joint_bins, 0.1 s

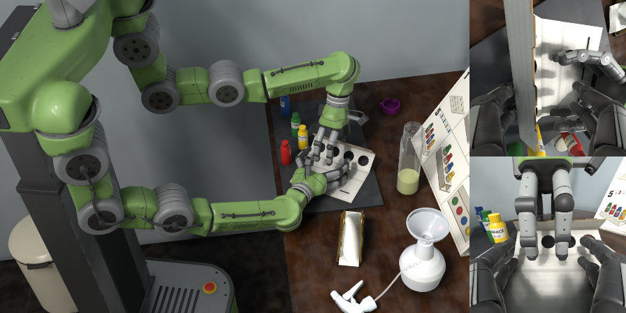R joints -28 -2 50 22 111 -50 -6, 533 232 38, 32 93 -16, 95 -33 0, 100, tips 18 -58 146, 18 58 146, -18 58 147, -18 -58 147. L joints 15 9 64 23 66 -135 109, 541 258 47, -10 -29 -95, -32 -90 31, 74, tips 18 45 147, 18 -45 147, -18 -45 146, -18 45 146. Torso joints 629. Base. Camera 675 -1068 1358, -21 68 -70, 98 19 -11

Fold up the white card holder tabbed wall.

128 125 134 129 125 128 132 202 128 128 128 128 128 128 128 128 128 128 128 128 128 128 128 128 128 128 128 149 128 128 128 128 128 128 128 128 128 128 128 128 128 128 128 128
